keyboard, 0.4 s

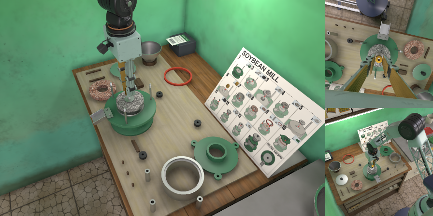R -129 640 729, 0 100 0, -50 0 86, 29. Base. Camera 835, 0 72 70, 100 0 0

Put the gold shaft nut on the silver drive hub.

> a1 f9 w2 x16
